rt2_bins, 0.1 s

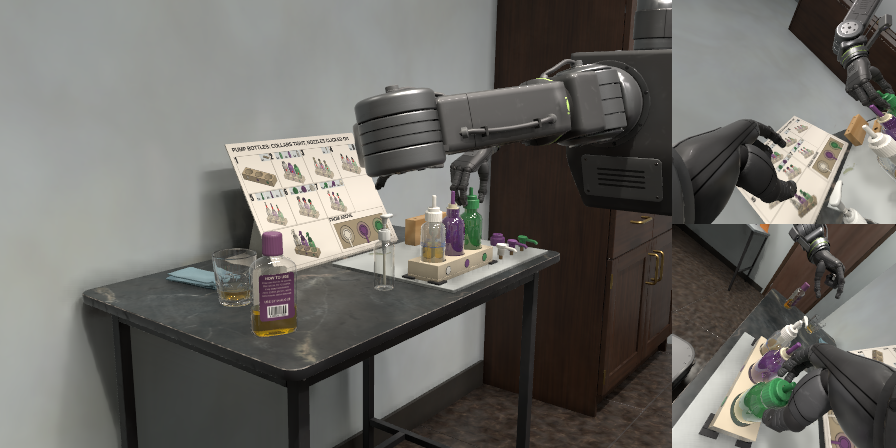R 440 -128 148, 0 0 -100, 21 98 0, 42, tips 13 12 104, 20 67 105, 6 67 106, -9 33 56, -18 33 49. L 474 140 222, 48 -43 -77, -57 52 -64, 25, tips 6 -21 104, 17 -79 105, 5 -37 53, -9 -36 47, -17 -35 42. Base. Camera -310 1153 397, 65 -73 -20, -75 -66 -1

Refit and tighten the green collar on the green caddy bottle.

0 128 128 128 128 128 128 156 128 125 128 128 128 128 128 128 128 128 128 128 128 128 128 128 128 128 128 128 128 177 128 128 128 128 128 128 128 128 128 128 128 128 128 128 128 128 128 128
